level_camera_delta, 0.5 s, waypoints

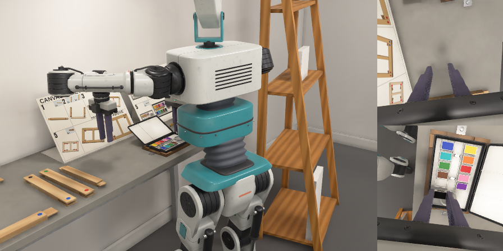R -64 677 1725, 0 100 0, -77 0 64, 29. L -370 637 1568, 0 100 0, 76 0 -65, 38. Base. Camera 745, -1 35 93, 100 4 0

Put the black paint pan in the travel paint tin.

R487533486500500501495 L500500500500500500500 B500500500
